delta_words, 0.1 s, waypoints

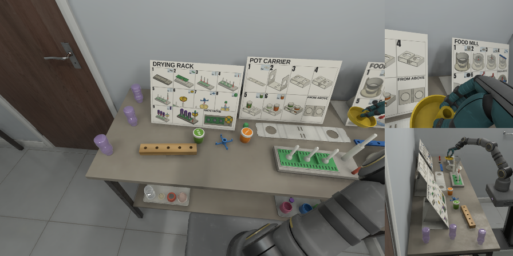R 605 439 435, -33 87 38, 76 1 65, 14, tips 13 26 105, 18 51 105, 3 53 105. Base. Head 5 50. Camera 679, 0 77 64, 100 0 0

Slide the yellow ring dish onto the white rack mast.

R right 32 down 1 near 6 cw 4 close 14t501511497i499493498m501494498 B500500500 E501504
